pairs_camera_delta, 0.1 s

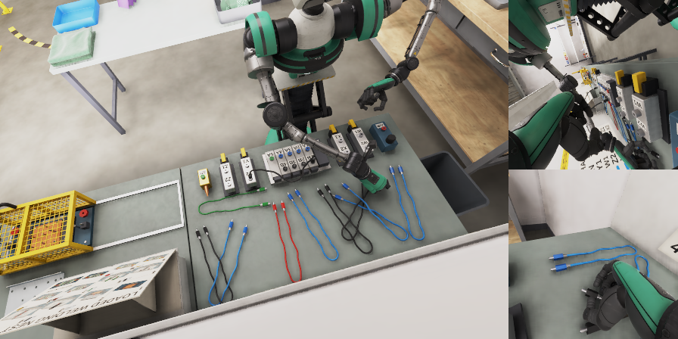R 509 49 1026, 33 15 93, 76 55 -36, 11, tips 17 29 106, 17 65 107, 6 44 74, -10 40 66, -21 39 60. L 479 -240 1001, -17 98 -1, 97 17 -19, 12, tips 17 -28 106, 17 -66 108, 6 -44 74, -10 -40 66, -21 -39 59. Base. Camera 992, -9 -45 -89

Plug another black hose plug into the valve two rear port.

R: position x=-1 y=+2 z=+4 thumb thumb_x=+1 thumb_y=-1 thumb_z=+0 index index_x=+0 index_y=+0 index_z=+0 middle middle_x=+0 middle_y=+1 middle_z=+0 ring ring_x=+0 ring_y=+0 ring_z=+0 little little_x=+0 little_y=+0 little_z=+0 | L: position x=+0 y=+0 z=+0 grip=+1 thumb thumb_x=+0 thumb_y=+0 thumb_z=+0 index index_x=+0 index_y=+0 index_z=+0 middle middle_x=+0 middle_y=+0 middle_z=+0 ring ring_x=+0 ring_y=-1 ring_z=+0 little little_x=+0 little_y=+0 little_z=-1 | base forward=+0 left=+0 turn_left=+0.0
